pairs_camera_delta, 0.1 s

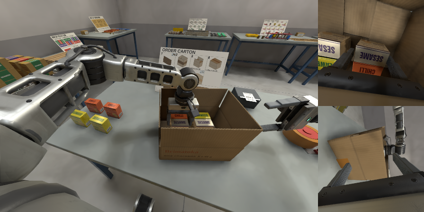R 351 42 358, -97 17 17, -24 -72 -65, 110. L 91 74 477, 0 78 63, -100 -1 1, 86. Base. Head 18 42. Camera 448, 0 -74 -67

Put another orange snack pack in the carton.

R: position x=+0 y=+0 z=+0 | L: position x=+0 y=-8 z=-7 rotation rx=+0.1 ry=+0.0 rz=-0.1 | base forward=+0 left=+0 turn_left=+0.0
